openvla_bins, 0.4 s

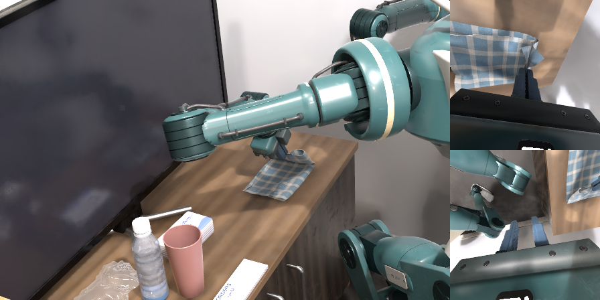R 312 -74 1493, 10 86 51, -87 -17 47, 26. L 137 6 1655, 35 49 80, 38 -86 35, 3. Camera 1421, -11 -86 -51

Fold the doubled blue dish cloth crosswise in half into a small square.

128 128 128 128 128 128 60 117 141 117 132 129 126 0
